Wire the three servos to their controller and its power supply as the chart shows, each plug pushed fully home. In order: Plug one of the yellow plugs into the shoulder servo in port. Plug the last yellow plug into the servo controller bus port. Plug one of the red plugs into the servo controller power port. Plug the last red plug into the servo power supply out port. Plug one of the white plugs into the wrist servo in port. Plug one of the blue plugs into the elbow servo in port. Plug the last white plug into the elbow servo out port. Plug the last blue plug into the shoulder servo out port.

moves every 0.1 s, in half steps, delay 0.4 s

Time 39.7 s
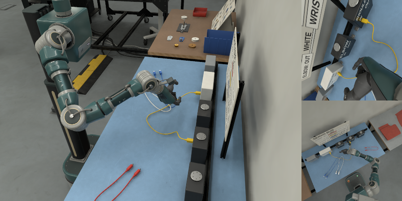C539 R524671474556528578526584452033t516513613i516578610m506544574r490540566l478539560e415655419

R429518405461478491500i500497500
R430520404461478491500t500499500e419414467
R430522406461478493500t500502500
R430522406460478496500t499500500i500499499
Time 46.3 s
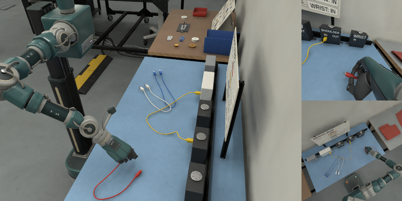C539 R473697410523593529579500439001t518535605i518557608m507545563r490543556l478541551e376604418

B501565500
B501568499
B500570499
B501572499
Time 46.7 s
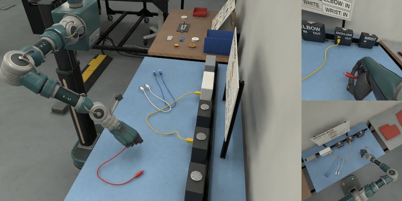C539 R478697432523593529579500439001t518535605i518557608m507545563r490543556l478541551e382604441

B501573500
B501574500
B500573500
B500572499
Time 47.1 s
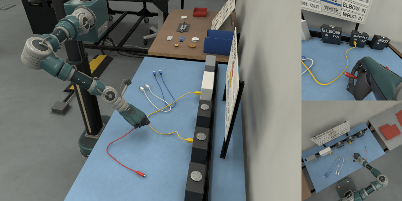C539 R486697461523593529579500439001t518535605i518557608m507545563r490543556l478541551e389604470

B501570499
B501567499
B501564500
B500560500
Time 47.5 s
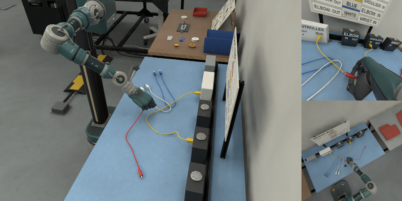C539 R494697491523593529579500439001t518535605i518557608m507545563r490543556l478541551e397604501

B500556500
B500551499
B501545499
B501539500
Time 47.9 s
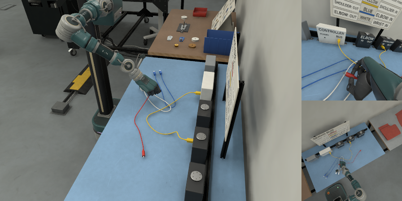C539 R501697519523593529579500438001t518535605i518557608m507545563r490543556l478541551e404604528

B500533500
B500527500
B500519500
B500512500
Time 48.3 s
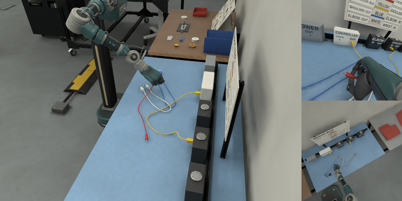C539 R506697539523593529579500438001t518535605i518557608m507545563r490543556l478541551e409604547

hold
hold
hold
hold
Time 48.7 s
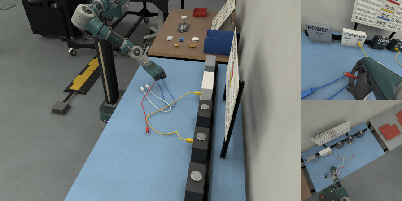C539 R509697550523593529579500438001t518535605i518557608m507545563r490543556l478541551e411604556

hold
R508484503498512504500
R518470499497526508500
R537470495494542511500t500507497i501493496
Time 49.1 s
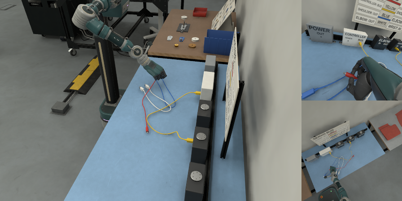C539 R509697549523593529579500438001t518535605i518557608m507545563r490543556l478541551e411604556

R551478487491554511500
R563488482487562510500t501509496i502491495
R568496479484564507500t501510495i502489494
R573504481479562501500t502512494i503488493
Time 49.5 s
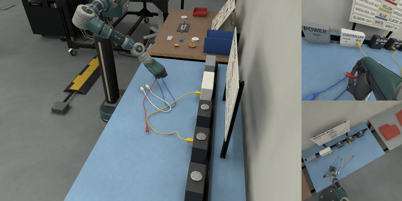C539 R512693549523594525570502429001t518535605i518557608m507545563r490543556l478541551e412607556

R575510481475562497500t502514493i503487492
R580518482472560491500t502515492i503486491
R584524484469556488500e629586560
R580530488468546486500t502516491i503484490e623564562
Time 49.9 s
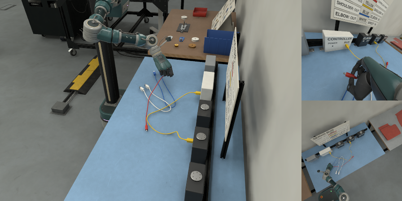C539 R526692544524597505532497405001t517535605i518557607m507545563r490543556l478541551e426633558

R574530490471536487500
R555528494480524491500
R538522497487514495500
R520512498
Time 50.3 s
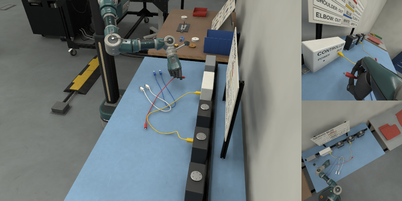C539 R543695538527593475490477403000t517535605i519557607m507545563r490543556l478541551e452652569

hold
R499500501499500499500t502513494i501488494m500501499
R497500503t502508496i501492496l500501499
Rt502508496i499493496
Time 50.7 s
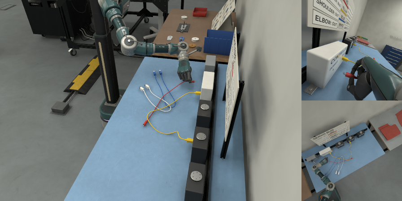C539 R554701536527588460474466410000t517535606i520556607m507545563r490543556l478541551e465656578

hold
hold
R499498501
hold
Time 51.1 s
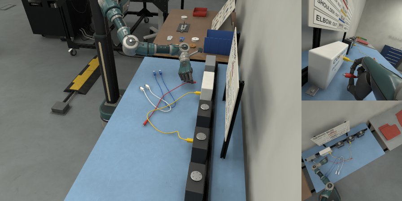C539 R555701536527587459474466410001t517535606i522556608m507546562r490543556l478542550e465656578

hold
R499496501
hold
hold
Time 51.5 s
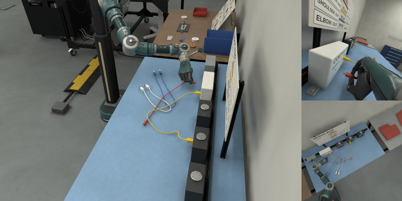C539 R555701536527587459474466410001t517535606i519557608m507546562r490543555l478542550e465656578

R509500497
R519502493
R524502494
R523498495499500499500
R514498498
R508498500
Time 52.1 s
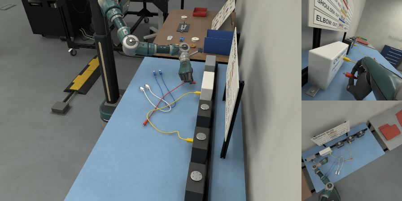C539 R555701535527587459474466410001t517535606i518557608m507546562r490543555l478542550e466656578

R506498500
R507498499
R510498502
R511496503
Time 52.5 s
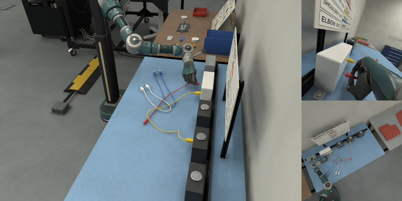C539 R561702534527587459474465410001t517535606i518557608m507546562r490543555l478542550e471655581

Rt502509496l501499501
Rt503511495i502490495
Rt503512494i502489494
Rt503514493i502487493
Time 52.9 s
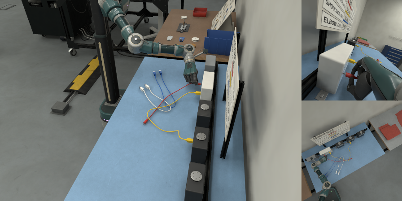C539 R562702533527587458473465410001t517535606i518557608m507546562r490543555l478542550e473655583

R504498502t504518490i504484490m500499501
R507498502t505521487i504480486
R511498506t504522486i502479485
R513496505t505522486
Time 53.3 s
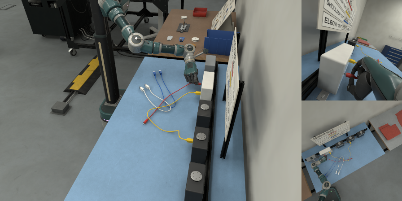C539 R563701533527587458473465410001t517535606i518557608m507546562r490543556l478541551e474655583

R518496505
R522494506
R527494508
hold
